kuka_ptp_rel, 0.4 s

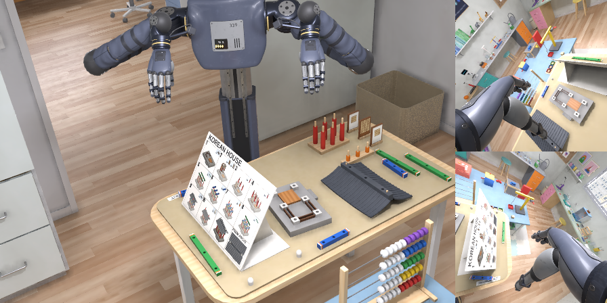R joints 77 47 -51 127 63 -107 65, 475 -177 476, 0 0 -100, 100 0 0, 96, tips 15 -12 123, 21 106 124, 4 106 125, -13 107 122, -28 104 102. L joints 50 50 -16 131 59 -115 44, 452 273 469, 0 0 -100, -100 0 0, 96, tips 15 12 123, 21 -106 124, 4 -106 125, -13 -107 122, -28 -104 102. Torso joints 821. Base. Camera 2056 171 1263, -83 -9 -55, -5 99 -9

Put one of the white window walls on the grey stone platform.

R: PTP_REL {A1 -0.04, A2 0.10, A3 0.05, A4 0.05, A5 0.02, A6 0.04, A7 -0.04}
SET_base({forward 0.0, left 0.0, turn_left 9.30})
